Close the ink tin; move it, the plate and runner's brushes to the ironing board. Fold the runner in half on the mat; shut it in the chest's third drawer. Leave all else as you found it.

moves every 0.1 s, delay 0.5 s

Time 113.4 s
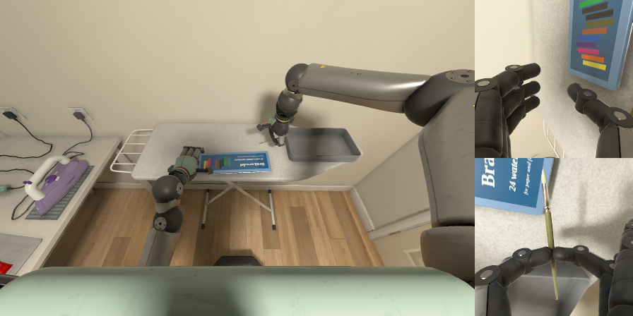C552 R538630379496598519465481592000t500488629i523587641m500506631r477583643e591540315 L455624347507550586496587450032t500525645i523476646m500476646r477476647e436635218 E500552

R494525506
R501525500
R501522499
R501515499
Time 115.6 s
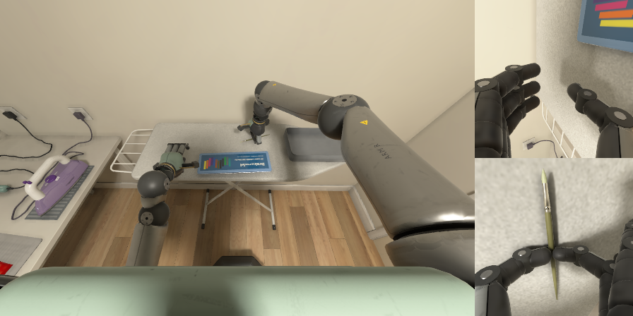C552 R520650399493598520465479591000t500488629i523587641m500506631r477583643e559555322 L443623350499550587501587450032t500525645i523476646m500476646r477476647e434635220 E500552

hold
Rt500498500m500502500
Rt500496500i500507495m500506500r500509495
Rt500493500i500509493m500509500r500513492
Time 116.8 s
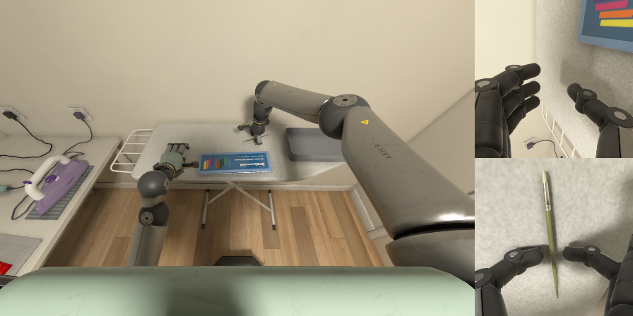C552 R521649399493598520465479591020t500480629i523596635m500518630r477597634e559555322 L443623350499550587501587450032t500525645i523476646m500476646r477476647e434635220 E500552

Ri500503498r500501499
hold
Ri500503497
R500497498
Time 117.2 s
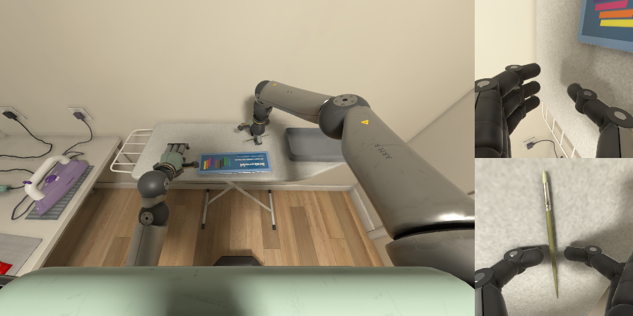C552 R521649399493598520465479591021t500480629i523599632m500519631r477601631e559555322 L443623350499550587501587450032t500525645i523476646m500476646r477476647e434635220 E500552

R500492498
R501485498
R502479497
R505477494500497499500e509483501
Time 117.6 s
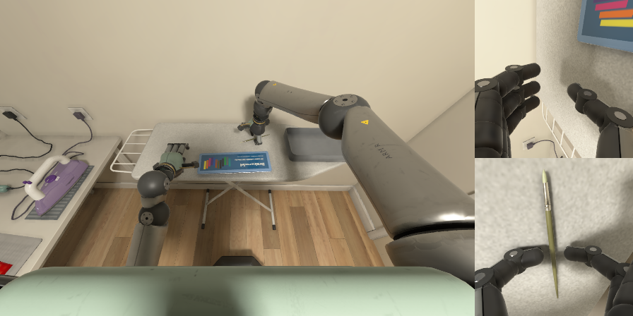C552 R521649399493598520465479591021t500480629i523601631m500519631r477603629e559555322 L443623350499550587501587450032t500525645i523476646m500476646r477476647e434635220 E500552

R510479489500492498500e517481499
R514483483500488497500
R517487479500485496500
R518490477500483495500
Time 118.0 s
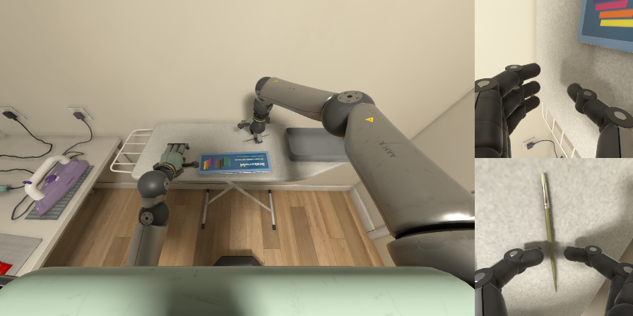C552 R521645398493598520465479591021t500480629i523603629m500519631r477603629e560553322 L443623350499550587501587450032t500525645i523476646m500476646r477476647e434635220 E500552

R519490477501483495500
R519490477501483496500
R519490477500483496500
R519489477500484495500
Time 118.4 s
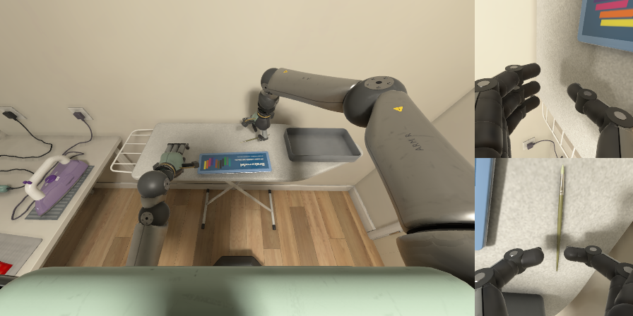C552 R525637393493598519452480585021t500480629i523603629m500519631r477603629e569545321 L443623350499550587501587450032t500525645i523476646m500476646r477476647e434635220 E500552

R519490477500484495500e521486490
R518490478500484496500e520485489
R519490477500483496500
R518490477501483495500
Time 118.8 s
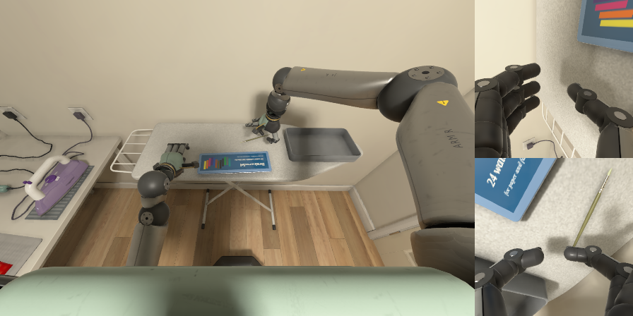C552 R533633384495598520431482570021t500480629i523603629m500519631r477603629e582540318 L443623350499550587501587450032t500525645i523476646m500476646r477476647e434635220 E500552

R519490477501483495500
R518489477500484495500
R519489477500484495500
R519490477500483495500
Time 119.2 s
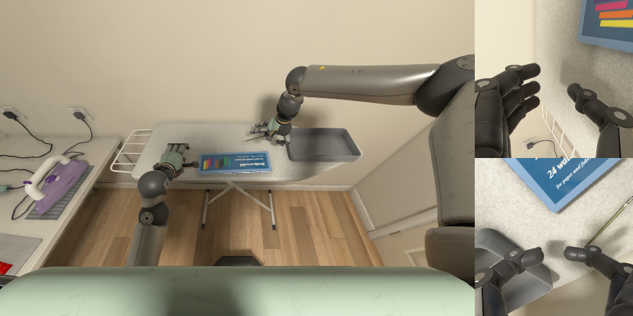C552 R541629374496598519414487550021t500480629i523603629m500519631r477603629e593533313 L443623350499550587501587450032t500525645i523476646m500476646r477476647e434635220 E500552

R519490477500483496500
R516491479500485496500
R512493483500489497500
R507495489500493498500e507494492
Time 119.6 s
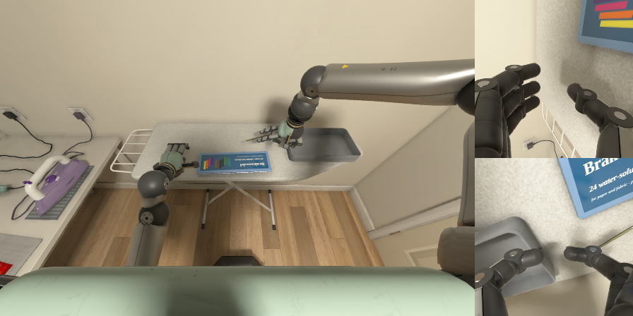C552 R549625365498598520404493527021t500480629i523603629m500519631r477603629e602529307 L443622350499550587501587450032t500525645i523476646m500476646r477476647e434636220 E500552

R503497495 L499500499
R500498499500499499500
hold
hold
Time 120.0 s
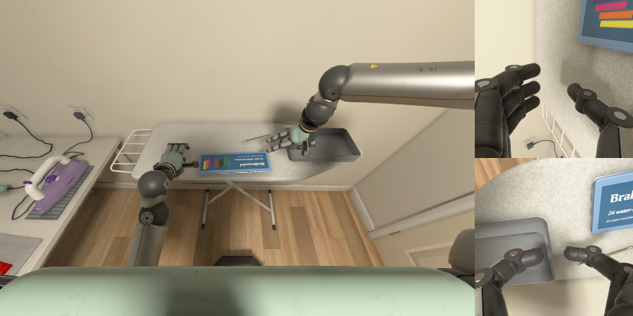C552 R557621356499598521400498503021t500480629i523603629m500519631r477603629e611526300 L443622350499550587501587450032t500525645i523476646m500476646r477476647e434636220 E500552

hold
hold
hold
hold
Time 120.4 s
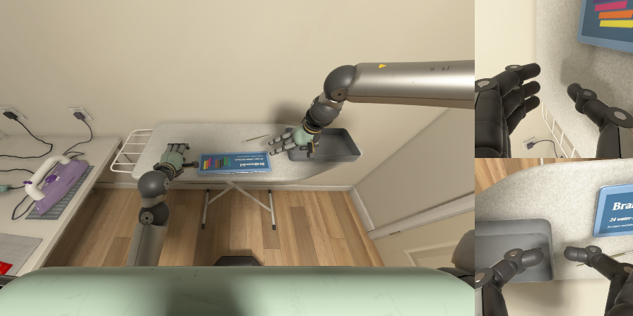C552 R558620354500598521400500498021t500480629i523603629m500519631r477603629e613524298 L443623350499550587501587450032t500525645i523476646m500476646r477476647e434636220 E500552

B500501501
B500503505
B500507513
B500513521
B500518528
B500521534
B500525541
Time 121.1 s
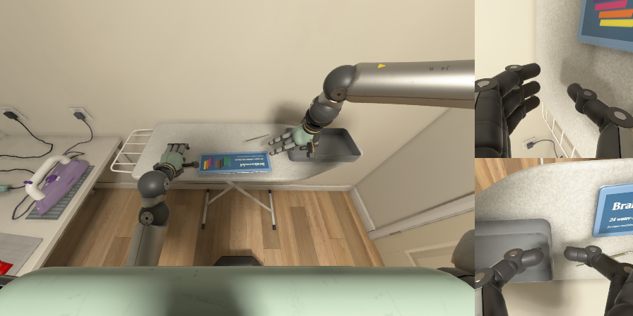C552 R558620354500598521400500499021t500480629i523603629m500519631r477603629e613524298 L443623350499550587500587450032t500525645i523476646m500476646r477476647e434635220 E500552

B500529548
B500533555
B500536560
B500539563
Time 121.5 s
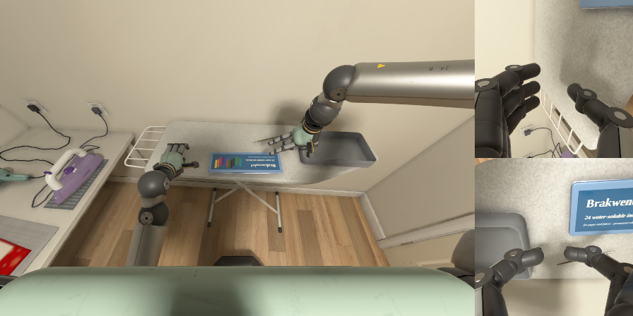C552 R558620354499598521400500499021t500480629i523603629m500519631r477603629e615524296 L443623350499550587500587450032t500525645i523476646m500476646r477476647e434635221 E500552

B499542569
B499544573
L499499498 B498546576
B498549580
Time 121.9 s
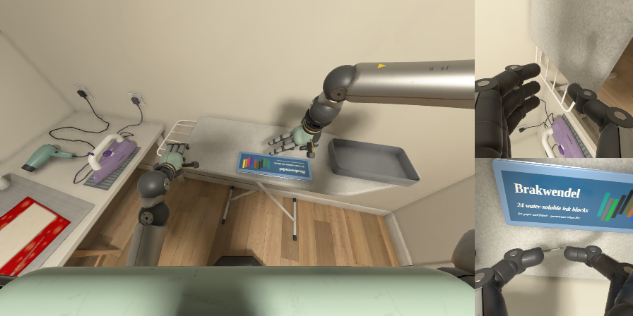C552 R558620354499598521400500499021t500480629i523603629m500519631r477603629e616524295 L443623350499550587500587450032t500525645i523476646m500476646r477476647e435635221 E500552

B498550583
B499550584
B498551585
B498551584
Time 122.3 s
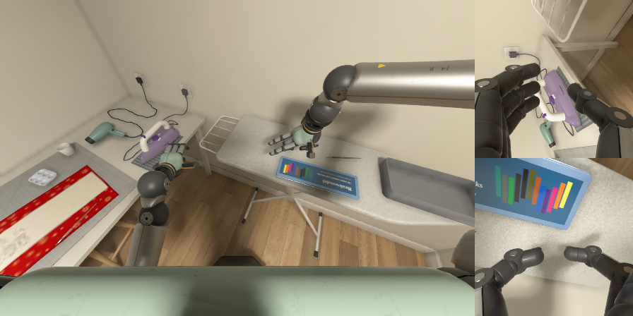C552 R558620354500598521400500499021t500480629i523603629m500519631r477603629e618524294 L443623350499550587501587450032t500525645i523476646m500476646r477476647e436635221 E500552

B498550583
B498550583
B498548580
B499548579
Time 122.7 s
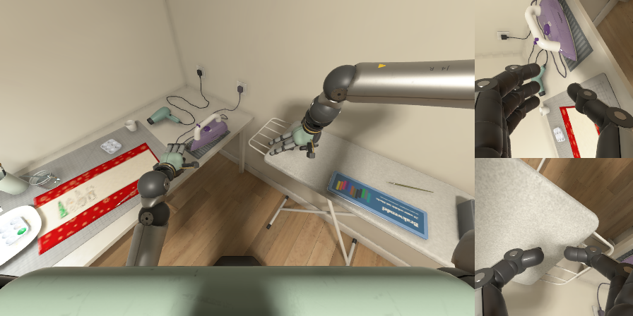C552 R558620354500598521400500499021t500480629i523603629m500519631r477603629e618524293 L443623350499550587501587450032t500525645i523476646m500476646r477476647e437635222 E500552

B499546576
B499543571
B499541568
B499537561
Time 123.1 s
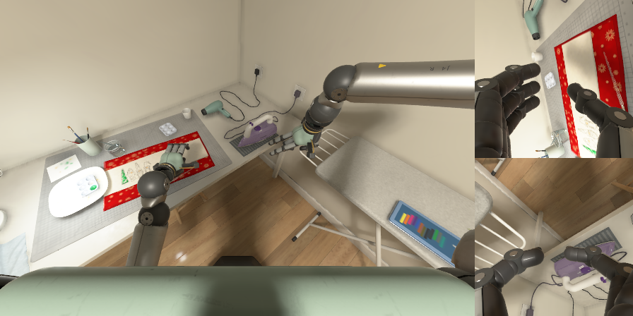C552 R558620354500598521400500499021t500480629i523603629m500519631r477603629e619524294 L443623350499550587501587450032t500525645i523476646m500476646r477476647e437635221 E500552

B499534556
B500532553
B500527545
B500524540
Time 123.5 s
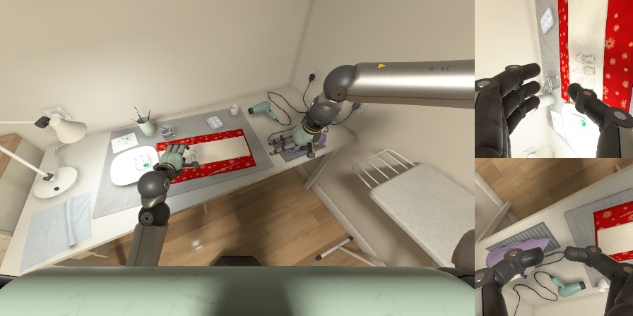C552 R558620354500598521400500499021t500480629i523603629m500519631r477603629e618524294 L443623350500550587501587450032t500525645i523476646m500476646r477476647e437635221 E500552

B500519532
B501514524
B501510517
B500507511
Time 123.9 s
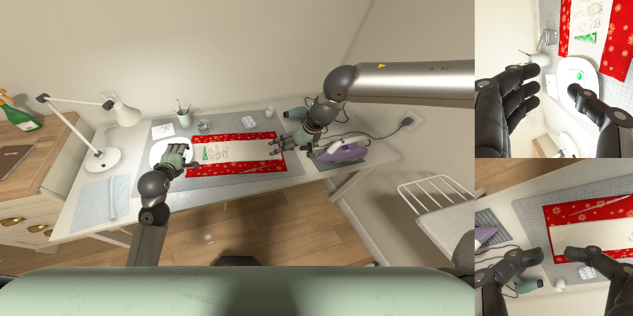C552 R559620354500598521400500499021t500480629i523603629m500519631r477603629e617524296 L443623350500550587501587450032t500525645i523476646m500476646r477476647e436635221 E500552

hold
hold
hold
hold
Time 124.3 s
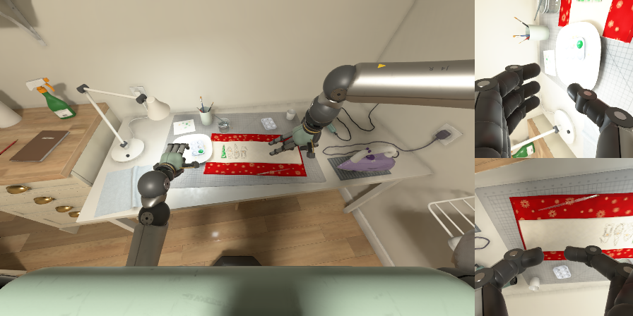C552 R559620354500598521400500499021t500480629i523603629m500519631r477603629e615524297 L444623350500550587501587450032t500525645i523476646m500476646r477476647e435635221 E500552

hold
hold
hold
hold
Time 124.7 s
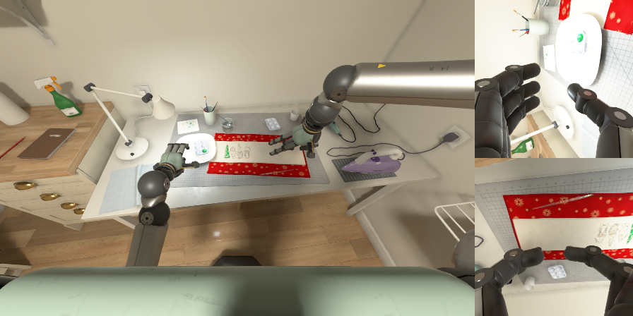C552 R558620354500598521400500499021t500480629i523603629m500519631r477603629e613524298 L443623350499550587501587450032t500525645i523476646m500476646r477476647e434635220 E500552

R499504500500504500500 L500503501499500500500
R498509502499508501500 L500508503498499500500
R497515504498513502500 L499513506497498500500
R497519505498517502500 L498517509497498500500
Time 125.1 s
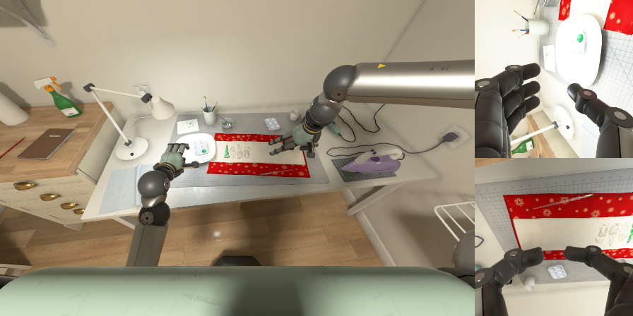C552 R558620354500598521400500499021t500480629i523603629m500519631r477603629e613524298 L443623350499550587501587450032t500525645i523476646m500476646r477476647e434635220 E500552

R497521505498518502500 L499518509496498499500
R496521505498518502500 L499518508496498499500
R496520505498518502500 L499517508496498500500
R497521505498518502500 L499518509496498500500
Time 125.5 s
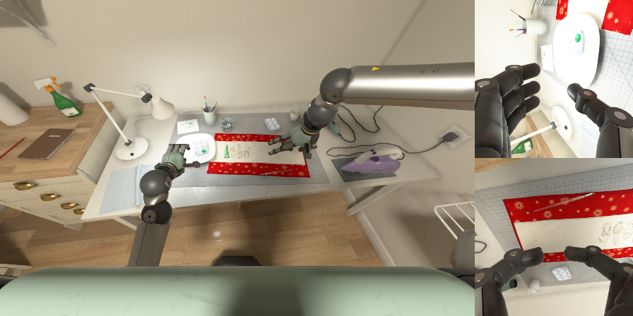C552 R558623355500598519400499507021t500480629i523603629m500519631r477603629e612525299 L443625351499552586501586448032t500525645i523476646m500476646r477476647e434636221 E500552

R497520505499518502500e489512510 L498518509496498500500
R497520505499518502500 L499518509496498499500
R497520505498518502500 L499518508496498499500
R497521505498518502500 L499518508496498500500
